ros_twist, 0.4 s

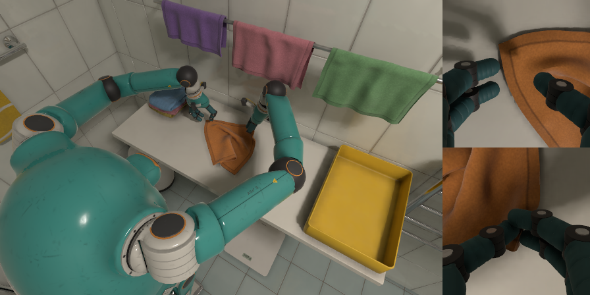R 594 -93 914, 1 32 -95, 98 17 7, 0, tips 0 -6 143, 12 1 143, -12 10 146. L 539 92 913, 21 -8 -97, 23 -96 13, 30, tips 0 24 145, 12 -23 147, -12 -23 146. Base. Camera -12 -407 1667, 48 37 -79, 58 -81 -2

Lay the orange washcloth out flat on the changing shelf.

right_twist: {linear: {x: 0.000, y: 0.000, z: 0.000}, angular: {x: 0.00, y: 0.00, z: 0.00}}
right_gripper: {position: 0.000}
right_thumb: {thumb_x: 0.000, thumb_y: 0.000, thumb_z: 0.000}
right_index: {index_x: 0.000, index_y: 0.000, index_z: 0.000}
right_middle: {middle_x: 0.000, middle_y: 0.000, middle_z: 0.000}
left_twist: {linear: {x: 0.024, y: -0.001, z: -0.003}, angular: {x: 0.11, y: -0.05, z: -0.59}}
left_gripper: {position: 0.029}
left_thumb: {thumb_x: 0.000, thumb_y: 0.000, thumb_z: 0.000}
left_index: {index_x: 0.000, index_y: 0.000, index_z: 0.000}
left_middle: {middle_x: 0.000, middle_y: 0.000, middle_z: 0.000}
cmd_vel: {linear: {x: 0.000, y: 0.000}, angular: {z: 0.000}}
